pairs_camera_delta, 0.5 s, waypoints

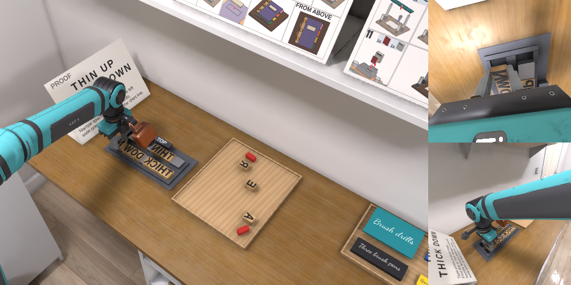R -321 -2 1469, -1 67 75, 58 -60 55, 33. Base. Camera 1137, 1 -67 -75

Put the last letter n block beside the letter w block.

position x=+3 y=+2 z=+0 grip=-4
